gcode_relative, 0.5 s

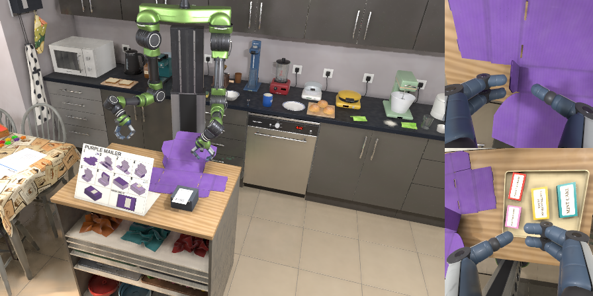R 400 -343 152, 32 7 -94, -15 -98 -13, 16, tips 0 -17 130, 12 16 131, -12 16 131. L 521 142 100, 0 0 -100, -14 -99 0, 36, tips 0 27 129, 12 -26 130, -12 -26 130. Base. Camera 2263 232 1249, -85 1 -52, -1 100 4

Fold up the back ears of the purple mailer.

T1 G91 G1 X-0.3 Y0.1 Z0.2 A0.0 B0.0 C0.0 S16.5
T2 G91 G1 X-4.7 Y1.0 Z-38.8 A0.0 B0.0 C0.0 S35.9
